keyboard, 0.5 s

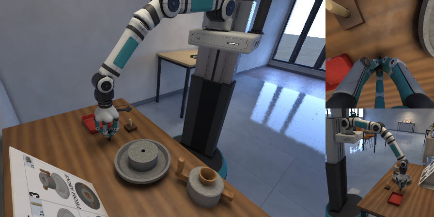R -220 508 622, 0 100 0, -56 0 -83, 9, tips 0 -11 147, 11 -4 147, 7 10 146, -8 10 147, -12 -4 146. Base. Camera 1297, 3 50 87, 100 -7 0

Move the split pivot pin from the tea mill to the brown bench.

> f1 z2 thumb 0 -13 6 index 17 -5 10 middle 10 13 10 ring -9 15 10 little -16 -5 9
